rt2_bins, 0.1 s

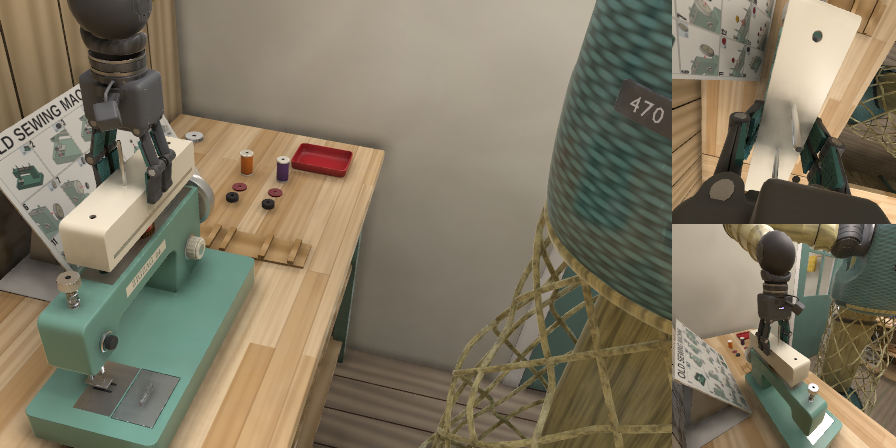R 538 -434 270, 0 0 -100, -77 64 0, 58. Base. Camera 634 266 694, -41 -70 -58, -89 45 9

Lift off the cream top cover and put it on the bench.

0 128 128 134 128 128 128 148 128 128 128
